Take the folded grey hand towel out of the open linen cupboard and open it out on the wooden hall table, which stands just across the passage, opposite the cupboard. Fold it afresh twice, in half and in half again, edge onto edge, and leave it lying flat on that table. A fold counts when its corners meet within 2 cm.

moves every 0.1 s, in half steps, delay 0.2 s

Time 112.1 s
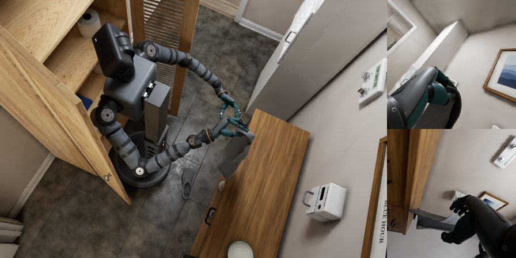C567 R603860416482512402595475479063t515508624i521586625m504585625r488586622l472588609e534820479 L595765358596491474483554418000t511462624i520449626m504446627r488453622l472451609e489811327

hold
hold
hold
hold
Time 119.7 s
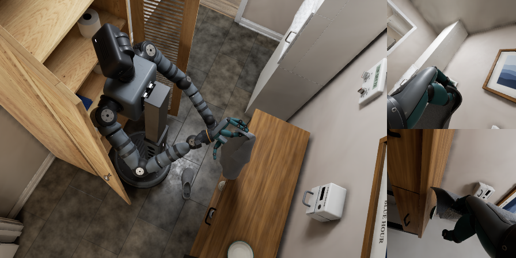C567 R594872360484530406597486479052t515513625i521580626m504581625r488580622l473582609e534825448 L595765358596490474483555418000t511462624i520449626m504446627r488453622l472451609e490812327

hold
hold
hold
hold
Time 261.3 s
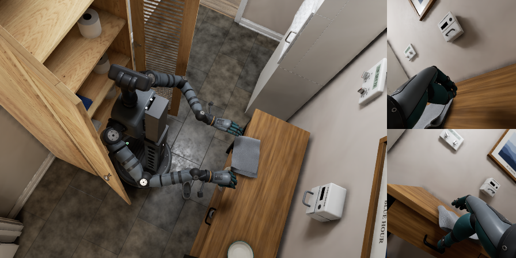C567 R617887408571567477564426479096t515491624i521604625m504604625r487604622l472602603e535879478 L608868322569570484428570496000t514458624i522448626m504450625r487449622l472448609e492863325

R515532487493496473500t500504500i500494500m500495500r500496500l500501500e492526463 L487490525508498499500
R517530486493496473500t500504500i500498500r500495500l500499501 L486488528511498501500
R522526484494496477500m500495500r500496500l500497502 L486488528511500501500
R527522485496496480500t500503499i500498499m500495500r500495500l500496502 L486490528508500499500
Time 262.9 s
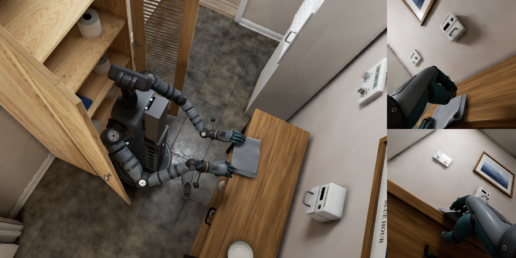C567 R631900400590537478536407491060t515510625i521585625m504583625r488583622l472584609e536884454 L603864335569572495428569505000t514458624i522448626m504450625r487449622l472448609e491866325

R500494500t500504500i500495500m500495500r500495500
R500494500t500506500i500495500m500495500r500495500l500495500
R501494502t500504500i500495500m500495500r500495500
R500494500t500506500i500493500m500495500r500495500l500495500
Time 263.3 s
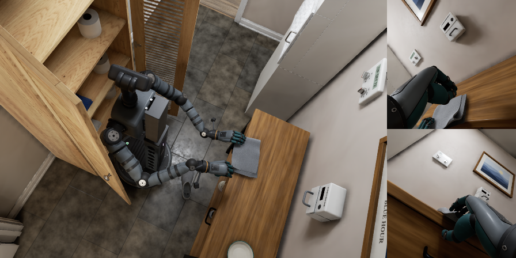C567 R632899400590537478536407491050t515514625i521580625m504578625r488578622l472578609e536884454 L603863335569572495428569505000t515458624i522448626m504450625r487449622l472448609e491866325

R500492500i501495500m500495500r500495500l500496500
R500492500t500506500i501493500m500495500r500495500l501495500
R501492502m500495500r500494500l501496500
R501492502t500505500i500494500m500495500r500494500l500495500
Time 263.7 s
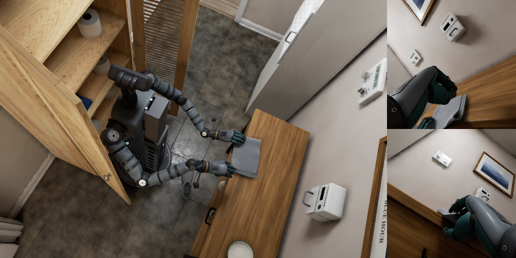C567 R632897400590537478536407491037t515521625i521574626m504572626r488572622l472572609e536883454 L603863335569572495428569505000t515458624i522448626m504450625r487449622l472448609e491866325

R500494500t499505500i500494500m500494500r500494500l500495500
R500494500t499505500i500494500m500494500r500494500l500495500
R500492500t500505500i500494500m500494500r500494499l500495500
Rt500505500i500493500m500494500l500497500
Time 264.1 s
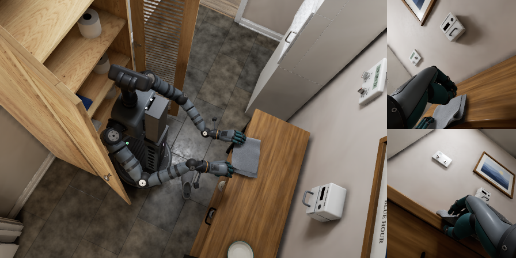C567 R633896400590537478536407491025t515527625i521568626m504566626r487566622l472566609e537883454 L603863335569572495428569505000t515458624i522448626m504450625r487449622l472448609e491866325

R498496501t500505500
Rt500507498i499495498m500497498r500494500l500495500 Lt500498499
Rt501515496i499491497m500494498r500493500l500494500
R498498501t502519494i499489496m500492497r500493500l500494500
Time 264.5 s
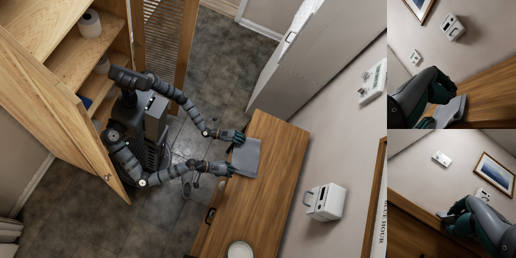C567 R633895400590537478536407491017t515530625i521562626m504563626r487562622l472562609e537882455 L603863335569572495428569505000t515458623i522448626m504450625r487449622l472448609e491866325

hold
Rr501495498
Rr501495498
hold
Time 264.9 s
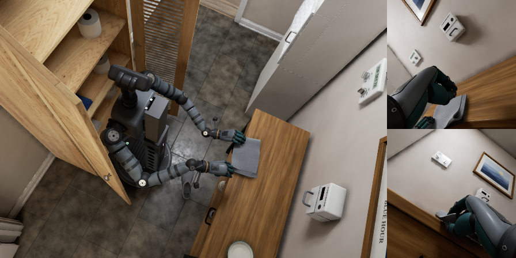C567 R633895400590537478536407492012t515534624i521560625m504561626r487559623l472556609e537882455 L603863335569572495428569505000t515458623i522448626m504450625r487449622l472448609e491866325

hold
R503480495517500501500
R509458489532502500500
R510450486535506499500t501516495
R508450487535506497500
R507454483535506493500
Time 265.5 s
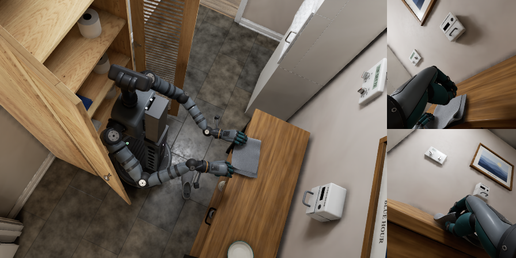C567 R635888398590540484535410474010t515535624i521560625m504560625r488557622l472556609e539879457 L603864335569572495428569505000t515458623i522448626m504450625r487449622l472448609e491866325

R505456482535508491500 Lt500497499
R503458478534508489500
R503458476532508489500i500491497l500499500
R501460477532508489500
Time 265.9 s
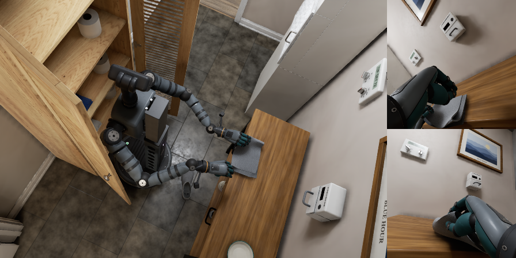C567 R637878393592537490527420446010t514535624i521560625m504559625r488557622l472556609e542874458 L603863335569572495428569505000t515458623i522448626m504450625r487449622l472448609e491866325

R499458477534508489500m500495498
R498460475534508489500e510480492
R495460472532508489500e507486489
R493460471532508488500e508482487
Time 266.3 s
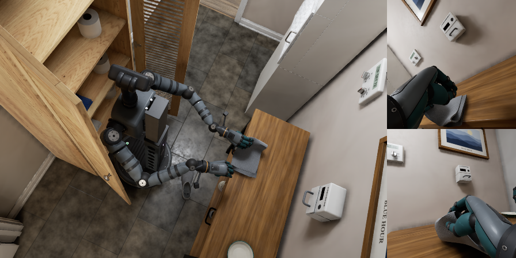C567 R638870388594533493518432429010t513535624i521560625m504559625r488557622l472555609e545869458 L603863335569572495428569505000t515458623i522448626m504450625r487449622l472448609e491866325

R491456467533508485500i499491497e510474486
R491460467533508485500e510474486
R489464468534508487500e507484483
R488466468534508487500e502496480 Lt501496500i499504499
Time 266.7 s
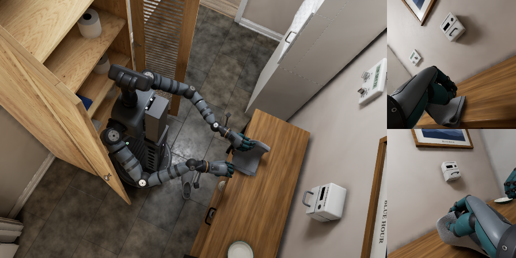C567 R637861381597524495508451413009t513535624i521559625m504559625r488557622l472555609e547864456 L603864335569572495428569505000t515458623i522448626m504450625r487449622l472448609e491865325

R486468469531508486500e500500479
R486472471530510484500e500500479
R488474470532510483500e500498479 Lt500498499i500503499
R486478471532510483500m501494498e499498477
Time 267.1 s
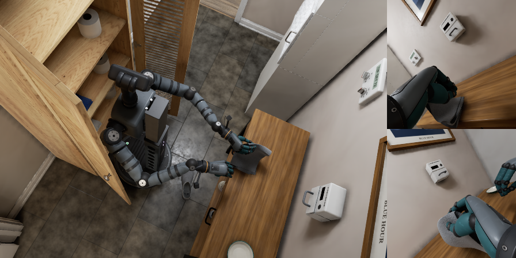C567 R634853373599514493496475403009t512535624i521559625m504559625r488557622l472555609e547864453 L603863335569572495428569505000t515458624i521449626m504450625r487449622l472448609e491865325

R485480473530510484500e499498477 Li500502499
R489488485520506489500t505516495e499498485 Li500502499
R494496496e501498491
hold
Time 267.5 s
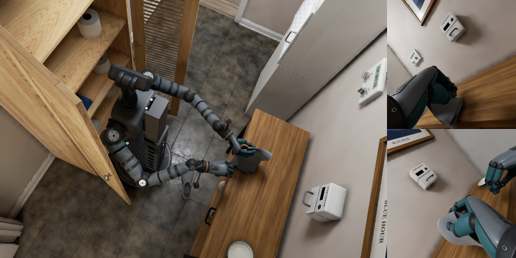C567 R632850368599507489490493401009t512535624i521559625m504559625r488557622l472555609e547864449 L603864335569572495428569505000t514459624i522451625m504450625r487449622l472448609e491865325

Li500499500
hold
hold
hold
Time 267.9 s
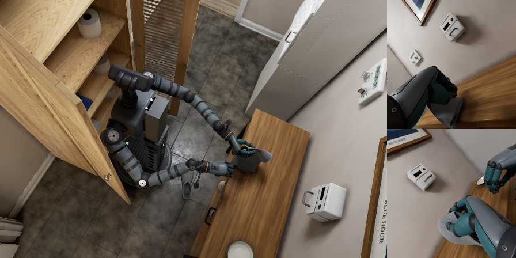C567 R632850368599507489490493401009t512535624i521559625m504559625r488557622l472555609e547864449 L603863335569572495428569505000t514459624i522451625m504450625r487449622l472448609e491866325

Lt500497499
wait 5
Lt500497498
hold
hold
hold
R494486496503502497500e501496489
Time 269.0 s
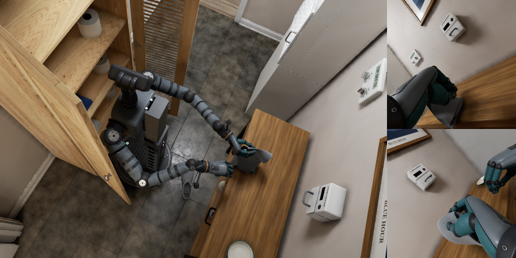C567 R632850368599507489490493401009t512535624i521559625m504559625r488557622l472555609e547864449 L603863335569572495428569505000t514460623i521451625m504451625r487449622l472448609e491866325

R493474492504504492500e499496485
R492470490503504491500e499496485
R493472492503502491500e499496485
R494474494505500490500e499496484 Li501498500
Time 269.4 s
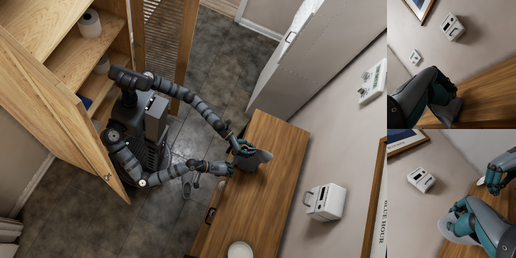C567 R632845366599502487487496401009t512535624i521559625m504559625r488557622l472555609e547864447 L603864335569572495428569505000t514460623i521451625m504451625r487449622l472448609e491866325

R494476496504500492500e499496484
R495478497504500492500e500496487
R497480499504500492500e499496485
R497486499
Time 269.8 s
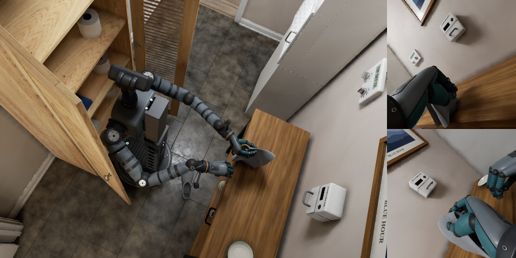C567 R631840365599497487487499401009t512535624i521559625m504559625r488557622l472555609e546864445 L603864335569572495428569505000t514460623i522451625m504451625r487449622l472448609e491866325

hold
hold
hold
hold
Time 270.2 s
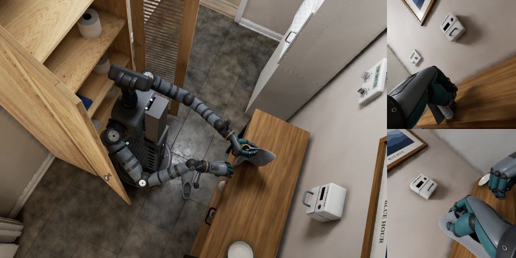C567 R631839365599495487487500401009t512535624i521559625m504559625r488557622l472555609e546864444 L603863335569572495428569505000t514460623i522451625m504451625r487449622l472448609e491866325

hold
hold
hold
hold
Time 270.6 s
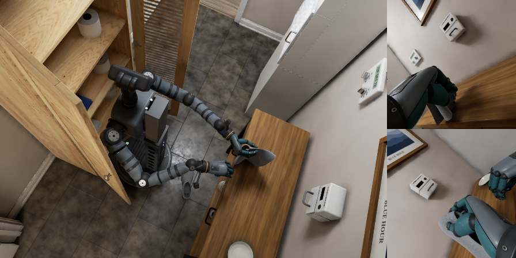C567 R631839365599495487487500401009t512535624i521559625m504559625r488557622l472555609e546864444 L603864335569572495428569505000t514460623i522451625m504451625r487449622l472448609e491866325

hold
hold
Ri499491498
hold
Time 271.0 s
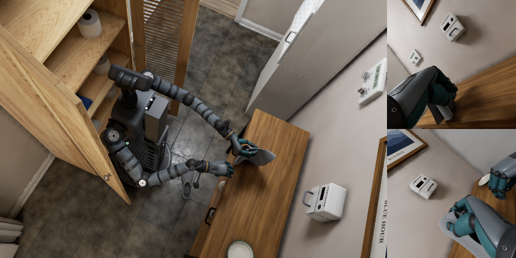C567 R631839365599495487487500401009t512535624i521559625m504559625r488557622l472555609e546864444 L603863335569572495428569505000t514460623i522451625m504451625r487449622l472448609e491866325

Ri499491497
Rt505517495i500490497m500494498l500499500
hold
hold
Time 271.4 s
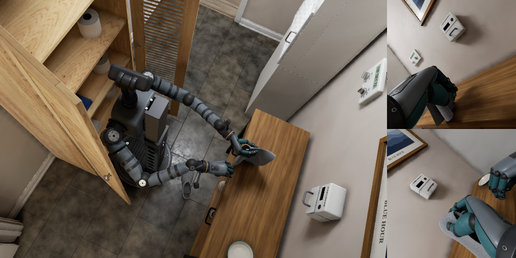C567 R631839365599495487487500401009t512535624i521558625m504559625r488556622l472555609e546864444 L603863335569572495428569505000t514460623i522451625m504451625r487449622l472448609e491866325

Rt504518494m500493498l500499500
hold
Ri499490496
Rl501499500
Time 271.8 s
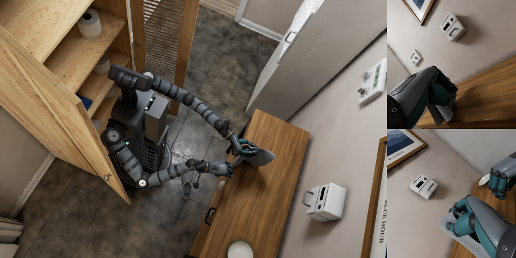C567 R631839365599495487487500401009t512534624i522558626m504558626r488556622l472554609e546864444 L603863335569572495428569505000t514460623i522451625m504451625r487449622l472448609e491866325

hold
hold
hold
hold
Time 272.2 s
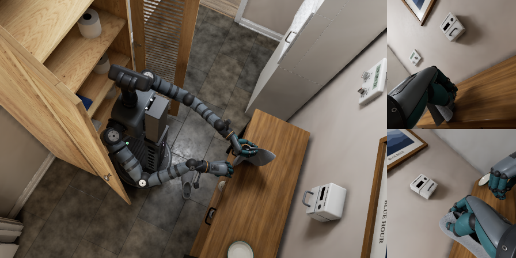C567 R631839365599495487487500401009t512534624i522557626m504558626r488556622l473553609e546864444 L603863335569572495428569505000t514460623i522451625m504451625r487449622l472448609e491866325

hold
hold
hold
hold
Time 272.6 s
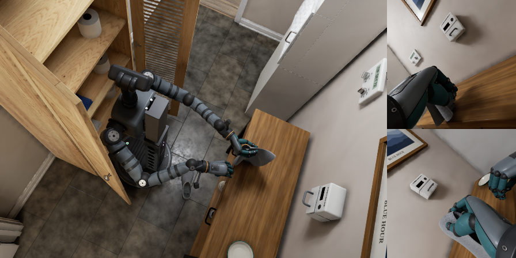C567 R631839365599495487487500401009t512534624i522557626m504558626r488556622l473553609e546864444 L603863335569572495428569505000t514460623i522451625m504451625r487449622l472448609e491866325

hold
hold
hold
hold
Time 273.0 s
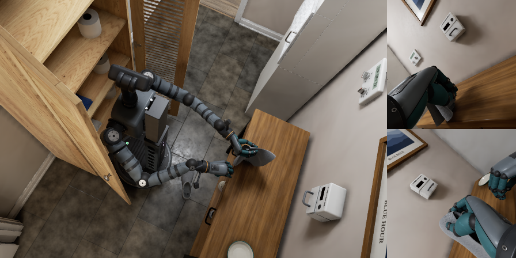C567 R631839365599495487487500401009t512534624i522557626m504558626r488556622l473553609e546864444 L603863335569572495428569505000t514460623i522451625m504451625r487449622l472448609e491866325

hold
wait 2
R496494501497502499500 L488520521488500495500t500502501i501493502m499495502r500496502l499495501
R496488501496502499500 L479538540474504490500t499523504i502475504m499478505r499478505l496477503
R496488501496502499500 L481540544468506487500t499542502i503456502m499458504r498455502l498456497
